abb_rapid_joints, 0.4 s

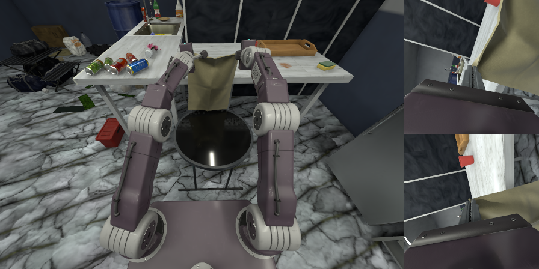R joints 2 41 43 3 21 86, 773 -208 965, 96 -1 -27, -27 -2 -96, 2. L joints -15 44 43 -33 17 -50, 772 36 965, 98 -10 -19, -19 -8 -98, 3. Torso joints 317. Camera 20 -2 1225, 64 -1 -77, -2 -100 0
T_ROB_R: MoveAbsJ [2.1,41.0,43.1,3.1,21.3,85.6], vmax, fine, tool0;
T_ROB_R: g_MoveTo 2.0;
T_ROB_L: MoveAbsJ [-15.2,43.9,42.9,-33.3,16.5,-50.2], vmax, fine, tool0;
T_ROB_L: g_MoveTo 3.5;
Set_torso [317.2];

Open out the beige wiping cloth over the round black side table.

T_ROB_R: MoveAbsJ [2.1,41.0,43.2,3.1,21.1,85.7], vmax, fine, tool0;
T_ROB_R: g_MoveTo 1.6;
T_ROB_L: MoveAbsJ [-15.2,43.9,42.9,-33.7,16.4,-49.9], vmax, fine, tool0;
T_ROB_L: g_MoveTo 0.0;
